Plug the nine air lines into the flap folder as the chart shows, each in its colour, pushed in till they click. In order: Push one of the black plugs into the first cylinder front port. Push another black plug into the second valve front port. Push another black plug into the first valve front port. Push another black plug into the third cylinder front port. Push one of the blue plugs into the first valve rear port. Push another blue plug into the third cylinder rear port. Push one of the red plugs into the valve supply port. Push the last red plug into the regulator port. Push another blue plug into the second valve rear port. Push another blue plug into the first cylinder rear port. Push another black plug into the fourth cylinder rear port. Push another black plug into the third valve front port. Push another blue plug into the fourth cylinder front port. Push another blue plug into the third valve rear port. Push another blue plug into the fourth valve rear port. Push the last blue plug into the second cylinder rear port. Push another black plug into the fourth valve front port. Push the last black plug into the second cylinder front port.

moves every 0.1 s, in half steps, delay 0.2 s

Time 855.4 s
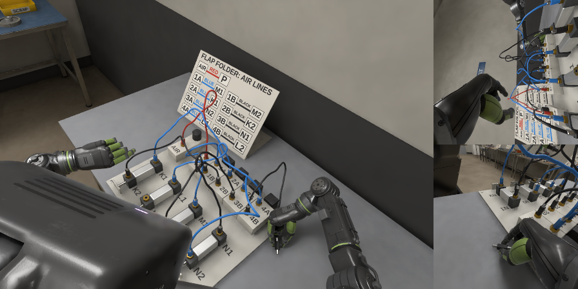C546 R557704346493588453401500516001t514534624i517556625m506544566r491540558l479540553e579653295 L438655390555534576420547537017t515476625i515430625m507456574r490460566l479461559e349646303

hold
R499490498
R501476497m500500499r500501499
R503456490
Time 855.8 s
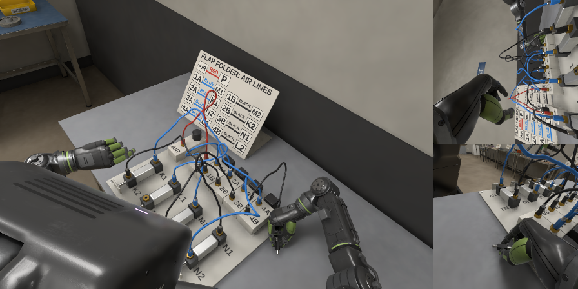C546 R557704346493588453401500516001t514534624i517556626m506545563r490541557l478541551e579653295 L438655390555534576420547537017t515476625i515430625m507456574r490460566l479461559e349646303

R505436481e531470481
R505448481
R503476490
hold
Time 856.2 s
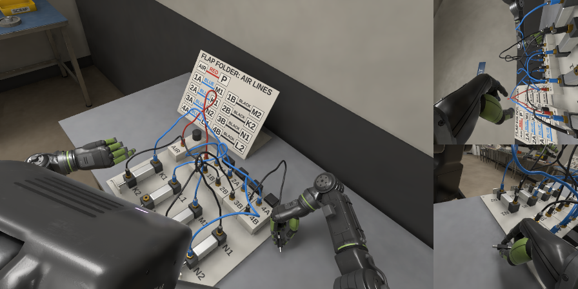C546 R557696344493588453401501516001t513534624i517556626m506545563r490542556l478541551e583649292 L438655390555534576420547537017t515476625i515430625m507456574r490460566l479461559e349646303

hold
hold
hold
R504470477500498500500
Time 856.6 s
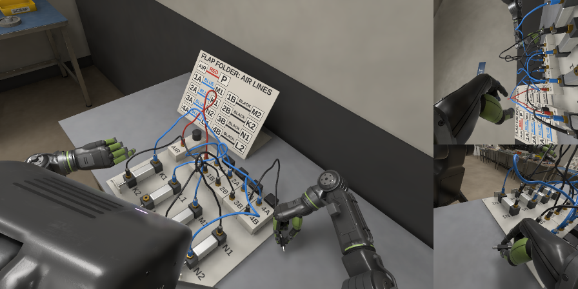C546 R557693343493588453401500516000t511535624i517555626m506545563r490542556l478541551e584648291 L438655390555535576420547537017t515476625i515430625m507456574r490460566l479461559e350646303

R507442458502496499500
R508434448504496500500
R504438445504496500500e536466449
R498438445504494500500
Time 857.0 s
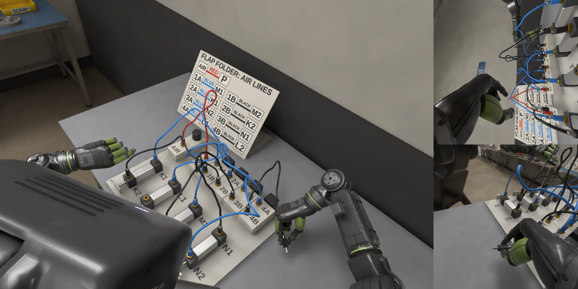C546 R558687339494588453401501514000t510535624i517555626m506545563r490542556l478541551e588646287 L438655390555534576420547537017t515476625i515430625m507456574r490460566l479461559e350646303

R488438447506494500500
R475440452506492500500
R466440455508492499500
R457442461509490501500
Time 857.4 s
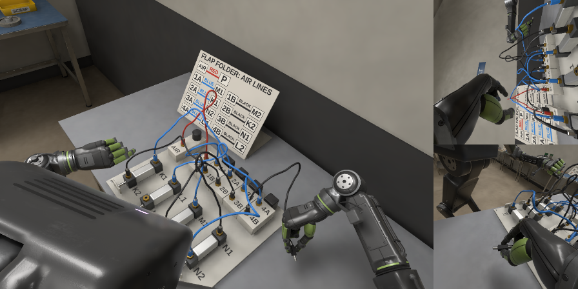C546 R558674327496590457401500510000t510535624i517555626m506545563r490542556l478541551e595638276 L438654390555534576420547537017t515476625i515430625m507456574r490460566l479461559e350646303

R448442466511490500500
R442444473511490500500
R436446478513490501500
R431450482514490503500
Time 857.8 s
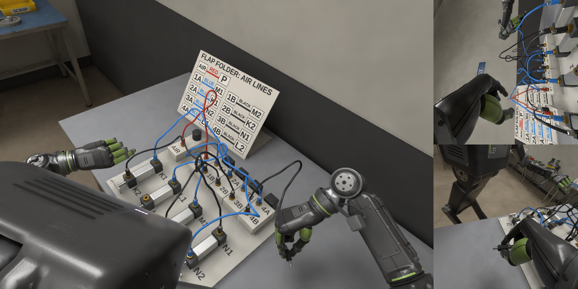C546 R549661319500593464400501503000t510535624i517555626m506545563r490542556l478541551e598633271 L438655390555534576420547537017t515476625i515430625m507456574r490460566l479461559e350646303

R428454485513488501500
R426456492515488501500
R424460497516490502500
R422464503517490504500
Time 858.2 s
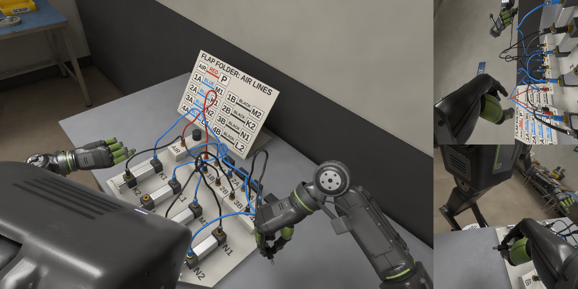C546 R534651316502597474400501494000t510535624i517555626m506545563r490542556l478541551e596634277 L438655390555534576420547537017t515476625i515430625m507456574r490460566l479461559e350646303

R421468507517490504500
R423474513519490504500
R423480517519492504500
R424486521521494505500
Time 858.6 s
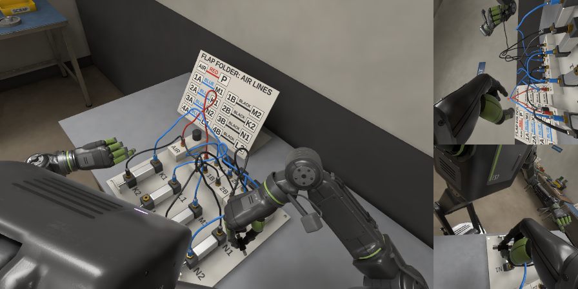C546 R517643317502599487401500486000t510535624i517555626m506545563r490542556l478541551e589636293 L438655390555534576420547537017t515476625i515430625m507456574r490460566l479461559e350646303

R428490524521494505500
R431496527522496507500
R434502530524496506500
R437508531526498505500
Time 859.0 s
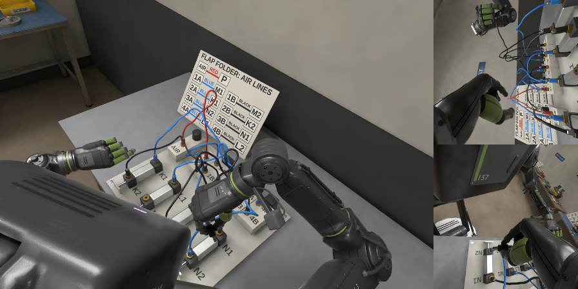C546 R500640323500600502402501481000t510535623i517555626m506545563r490542556l478541551e579636309 L438655390555534576420547537017t515476625i515430625m507456574r490460566l479461559e350646303

R440512534526500505500
R444518537526502505500
R445524541526504507500
R448528544526504507500
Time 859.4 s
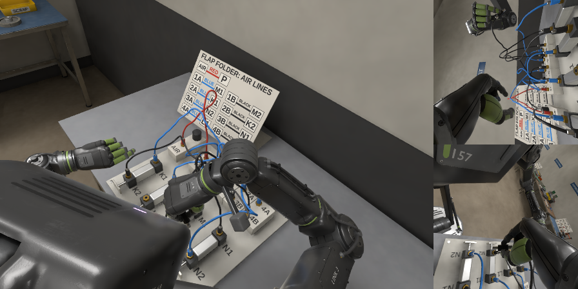C546 R486642331497598519402501479000t510535624i517555625m506545563r490542556l478541551e569637317 L438655390555534576420547537017t515476625i515430625m507456574r490460566l479461559e350646303

R451530545526504507500
R452532549527506504500
R452536553527508504500
R453538555526506505500
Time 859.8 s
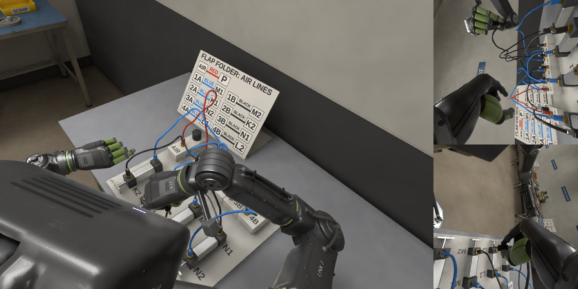C546 R473647341494593537402500482000t509534624i517555625m506545563r490542556l478541551e561642320 L438655390555534576420547537017t515476625i515430625m507456574r490460566l479461559e349646303

R455540554526506505500t510533485r500501500
R457542555523506504500
R462542556520506503500
R467546554520506503500
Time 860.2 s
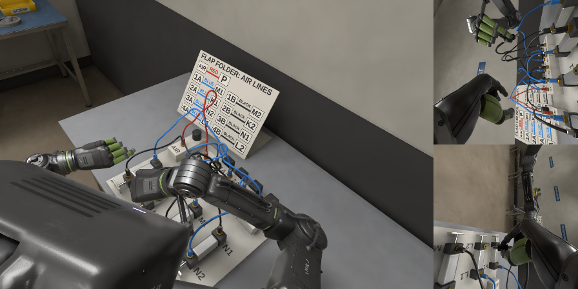C546 R462655354493584554401500488000t509534624i517555625m506545563r490542556l478541551e554648321 L438655390555534576420547537017t515476625i515430625m507456574r490460566l479461559e350646303

R471552552518506502500
R478558547513504501500
R483562539511502500500
R491568531
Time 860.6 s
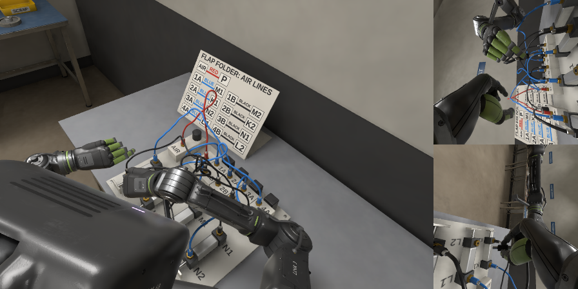C546 R454665367495575566400500492000t510534624i517555625m506545563r490543556l478541551e547654320 L438655390555534576420547537017t515476625i515430625m507456574r490460566l479461559e350646303

R498566522
R504542509
R505512502
hold
